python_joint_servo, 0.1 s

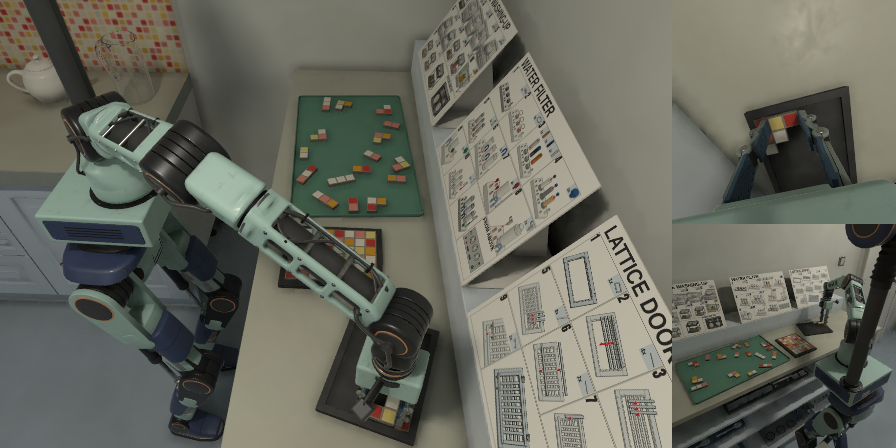R joints 44 67 23 52 -23 65 -99, 581 -380 42, 0 0 -100, -96 27 0, 49. Torso joints 403. Base. Camera 515 -697 835, -4 69 -73, 100 7 1
arm.servo_j([0.771, 1.167, 0.401, 0.901, -0.407, 1.138, -1.726])
arm.gripper.move(0.049)
torso.move(0.403)
base.move(0.000, 0.000, 0.000)

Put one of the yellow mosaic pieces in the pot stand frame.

arm.servo_j([0.770, 1.174, 0.400, 0.886, -0.407, 1.144, -1.730])
arm.gripper.move(0.043)
